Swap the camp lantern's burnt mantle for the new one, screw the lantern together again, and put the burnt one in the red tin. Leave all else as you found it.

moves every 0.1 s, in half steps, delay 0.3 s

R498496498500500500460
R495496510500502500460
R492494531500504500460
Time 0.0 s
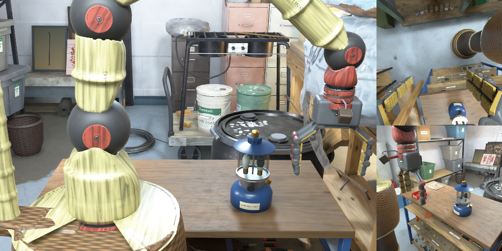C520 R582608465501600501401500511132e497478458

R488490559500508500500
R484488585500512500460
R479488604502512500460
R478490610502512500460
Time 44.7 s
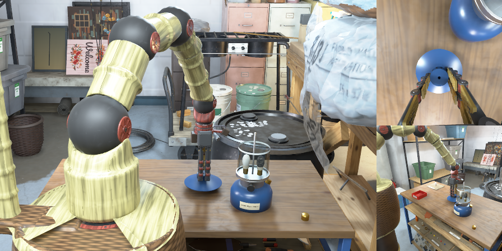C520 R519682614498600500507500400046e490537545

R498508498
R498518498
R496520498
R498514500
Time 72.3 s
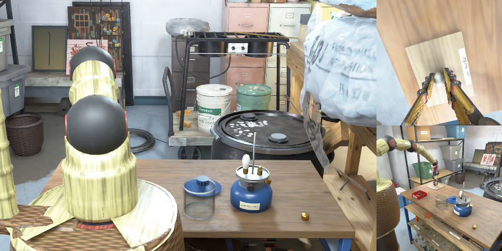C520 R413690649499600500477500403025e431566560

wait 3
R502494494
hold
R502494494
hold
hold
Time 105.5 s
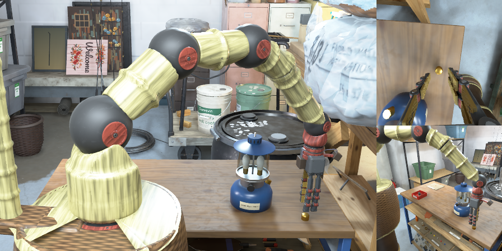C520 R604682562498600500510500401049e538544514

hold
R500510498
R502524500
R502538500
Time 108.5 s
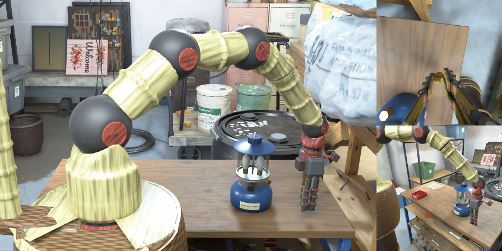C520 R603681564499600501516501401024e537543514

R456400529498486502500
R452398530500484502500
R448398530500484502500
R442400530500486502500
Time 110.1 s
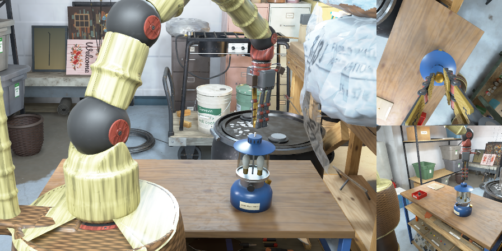C520 R562620590499600499551500414024e503502515

hold
hold
R496504498
R496510498
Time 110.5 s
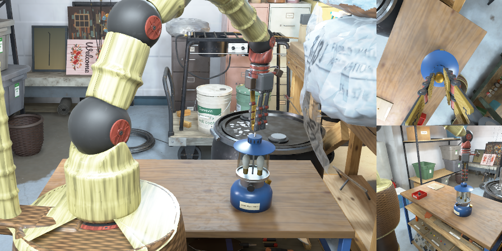C520 R561623591499600500552501415024e503503516

R496512496
R498510496
R498508496
R498508496
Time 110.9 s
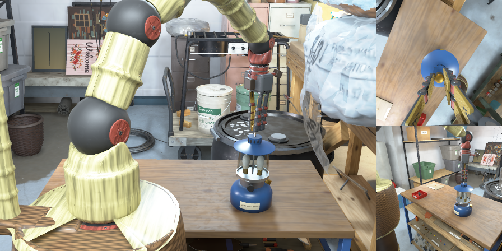C520 R561624591499600500552501415024e503503516

hold
hold
R498500498
R498492498
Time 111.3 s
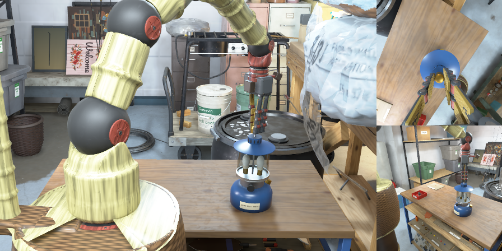C520 R561625591499600500552501415024e504504516

R498488498
hold
R496492494
R496500494
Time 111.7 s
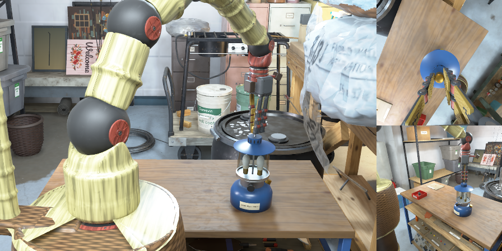C520 R561625591499600500552501415024e504504517

R498504496
R498506498
R498506498
R498508498
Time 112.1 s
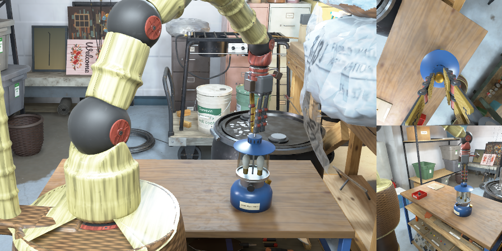C520 R561625591499600500552501415024e504503516

R496506498
hold
hold
R494502496
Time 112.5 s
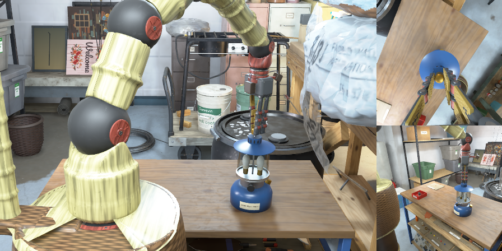C520 R561627591499600500552501415024e504504517

R494508496500504500500
R494508494500528502500
R494502494500558502500
R494502494498586502500
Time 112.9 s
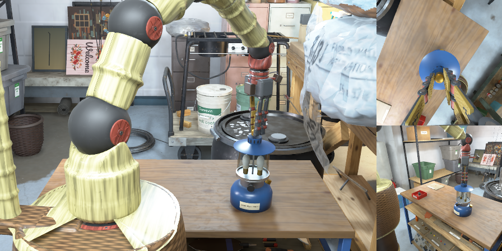C520 R561627591499600500552500415024e504505517

R496502494498602500500
R495502492498610500500
R493500492498612500500
R493500492500612502500
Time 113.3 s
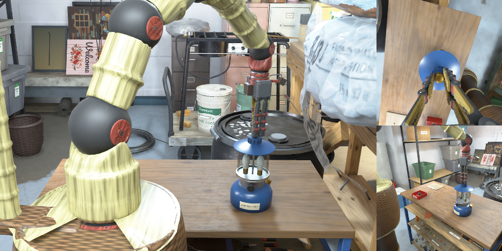C520 R562628590499600501518501402024e504505517

R494500494500612502500
R494500494498612502500
R492500495498612502500
R492500497500612502500
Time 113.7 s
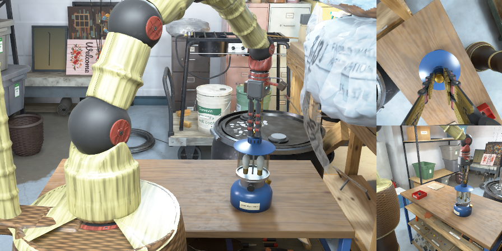C520 R562628588500600502443501418024e504505516

R492500497500612502500
R492500497500612502500
R490500497500612502500
R490502499500612502500
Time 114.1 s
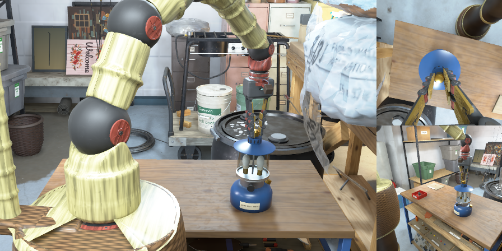C520 R561628587501600502401501484024e504504516

R492502499500612502500
R492502499500610502500
R492502499500610502500
R494502498502612502500
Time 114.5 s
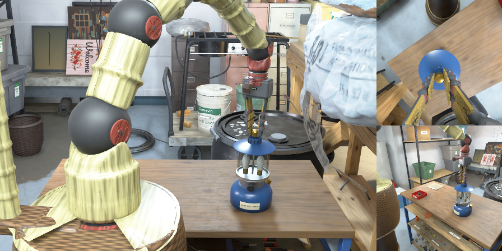C520 R559628587502600501420501559024e504504517

R494502500502612502500
R494500500502612502500
R494500500502612500500
R494500500502612500500
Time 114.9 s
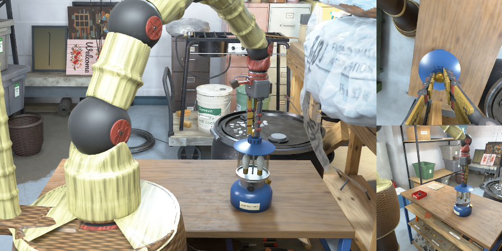C520 R557628588502600499486501599024e504505517

R496500500502612500500
R496500500502612500500
R498502498502612500500
R498500498502612500500
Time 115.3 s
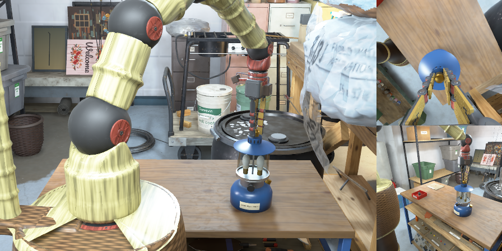C520 R557628590501600498553501585024e504505518

R498500498502610498500
R498500498500598498500
R498500496500578498500
R496500496500546498500
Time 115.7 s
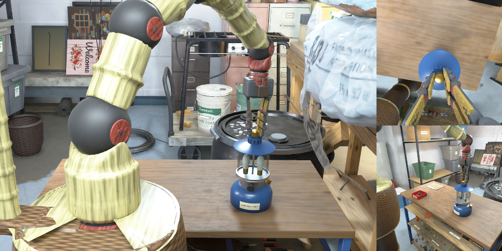C520 R558628591499600498598501521024e504506518

hold
hold
hold
R496500496500500500515
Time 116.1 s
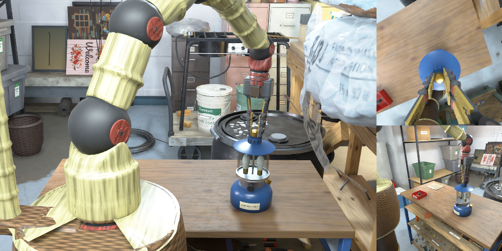C520 R560628592499600499591501458024e505505517

hold
hold
hold
hold
hold
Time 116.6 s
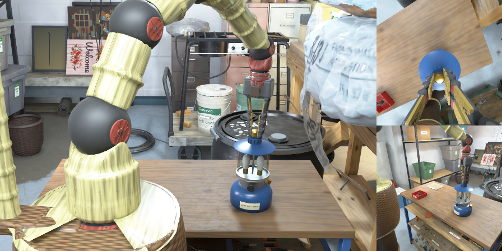C520 R560628592498600499590501457024e505505517

R498496498
hold
R498496498500486498500
R498496498500458498500
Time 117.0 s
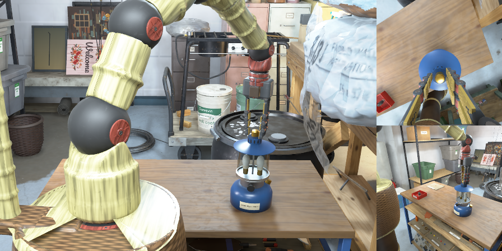C520 R560629592498600499590501457038e505506518

R496496498500428500500
R496496496500406500500
R498496498500394500500
R498496498500390500500
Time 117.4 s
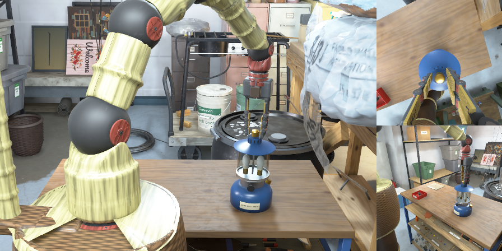C520 R560629592499600498595500469039e504506518

R498496498500388500500
R498496496500388500500
R498496496500390500500
R496496496500390502500
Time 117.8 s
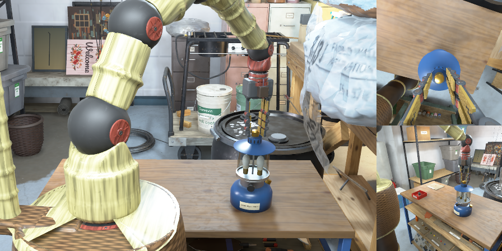C520 R558629591500600498592500540039e504506518

R496496496500390500500
R498496496500390500500
R498496496500390500500
R498496496500390500500
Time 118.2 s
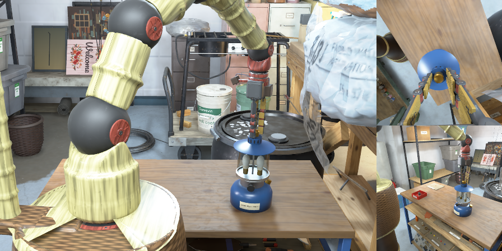C520 R557629590501600499535501594039e504505517

R496496498500388500500
R496494498500388500500
R496494498500390500500
R498496496500390500500
